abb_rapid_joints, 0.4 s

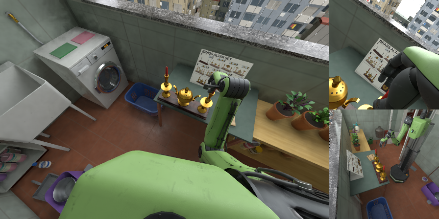R joints 18 1 127 -97 7, 534 -155 433, 21 6 -98, 97 -9 21, 32, tips 15 23 125, 24 70 126, 7 70 126, -10 40 66. Torso joints 852. Base. Camera 114 12 888, 47 9 -88, 18 -98 0
MoveAbsJ [18.5,0.6,127.3,-96.7,6.6], vmax, fine, tool0;
g_MoveTo 32.4;
Set_thumb [14.9,23.1,124.6];
Set_index [24.0,70.5,125.7];
Set_middle [6.6,70.4,125.5];
Set_ring [-10.0,40.4,65.8];
Set_torso [851.9];
Set_base [0.0,0.0,0.0];

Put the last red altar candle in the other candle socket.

Stop;
